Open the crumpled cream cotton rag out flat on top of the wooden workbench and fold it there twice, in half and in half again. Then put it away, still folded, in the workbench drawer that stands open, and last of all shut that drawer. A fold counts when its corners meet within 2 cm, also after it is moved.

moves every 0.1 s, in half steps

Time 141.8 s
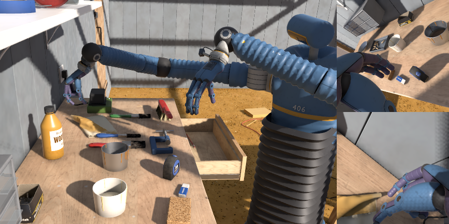C521 R403627604513599500401513507024t517515644i515573642m506534581r491531570e499601693 L533593510500600500565500576116t515527639i523389642m506389642r490388637e654575471

R503554510502532518500e502516514
R502554506501528516500t499495499
R502554506502520512500
R503552503502512506500
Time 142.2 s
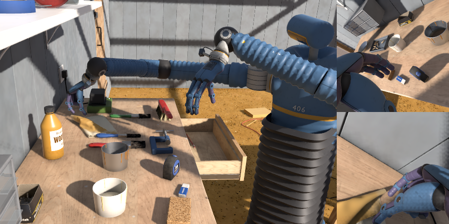C521 R403639605503600499403503525026t516513644i515573642m506534581r491531570e500604697 L533593510500600500565500576116t515527639i523389642m506389642r490388637e654576471

R503540501
R504526501t498497500m501500499
R504508501
Rt499498500
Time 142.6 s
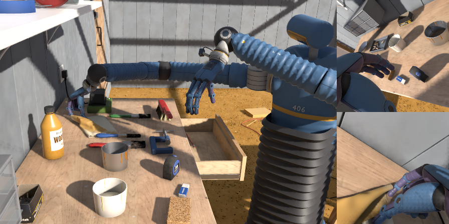C521 R403645605503600500403503526028t516510644i515573642m506534581r491531570e500606698 L533593510500600500565500576116t515527639i523389642m506389642r490388637e654576471

hold
R502496499t499503500i500496500
Rt499504500i500495500
Rt499504500i500495500
Rt498505500i500495500
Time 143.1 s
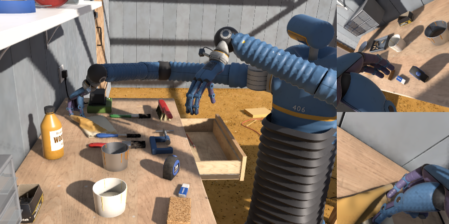C521 R403645605503600500403503526023t517514644i515568642m506535581r491531570e500606698 L533593510500600500565500576116t515527639i523389642m506389642r490388637e654576471

Rt498505500i500495500
Rt498505500i500495500
Rt499505500i500495500
Rt499505500i500495500
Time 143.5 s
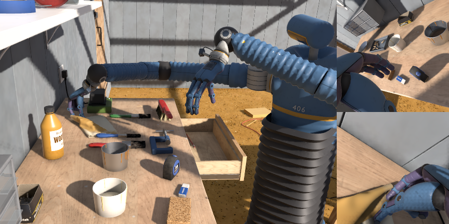C521 R403645605503600500403503526016t516518645i515563642m506536581r491531570e500606698 L533593510500600500565500576116t515527639i523389642m506389642r490388637e654576471

Rt499505500i500495500
Rt498505500i500495500
Rt498505500i500495500
Ri500494500
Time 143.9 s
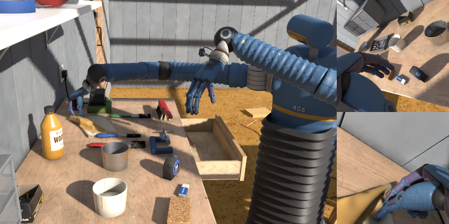C521 R403645605503600500403503526010t516522645i515557642m507536581r491531570e500606698 L533593510500600500565500576116t515527639i523389642m506389642r490388637e654576471

Rt499504500i500494500
Rt499504500i500494500
Ri500494500
Rt498504499i500494499
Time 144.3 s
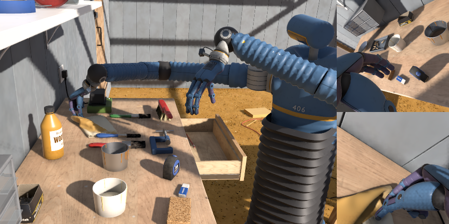C521 R403645605503600500403503526004t517524645i515550643m507536580r491531570e500606698 L533593510500600500565500576116t515527639i523389642m506389642r490388637e654576471

Ri500494499
Rt498504500i500494500
Rt498505499
Ri500496500
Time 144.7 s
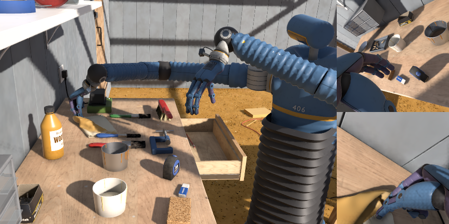C521 R403645605503600500403503526000t516526644i515544643m507536580r491531570e500606698 L533593510500600500565500576116t515527639i523389642m506389642r490388637e654576471

hold
Rt499505500
Rt499506500i502490496
Rt500518499i504480490m500499497r500501497
Rt501530497i506471483m500500496r500500496
Rt501534496i506470481r500500496
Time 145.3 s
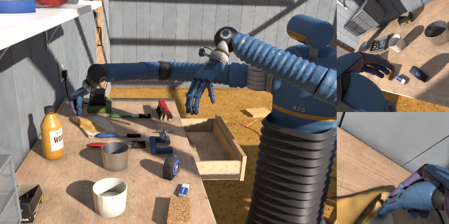C521 R403645605503600500403503526000t516528645i515543643m506536579r491532567e500606698 L533593510500600500565500576116t515527639i523389642m506389642r490388637e654576471

Rm500500496r500501496
Rr500501496
Ri506470481m500500496
Rr500501497
